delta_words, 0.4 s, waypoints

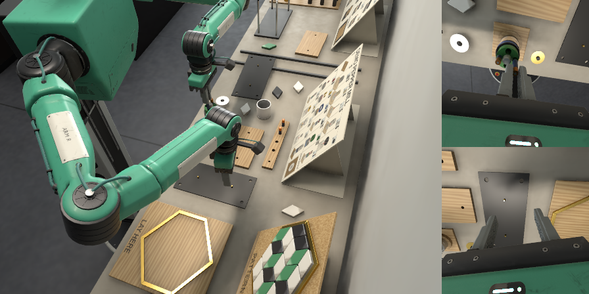R -58 845 607, 0 100 0, -17 0 -99, 60. L -124 799 879, 0 100 0, -38 0 -93, 9. Base. Camera 975, -7 77 64, 100 10 0

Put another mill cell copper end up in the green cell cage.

L down 4 tipaway 0 close 9 B500500500
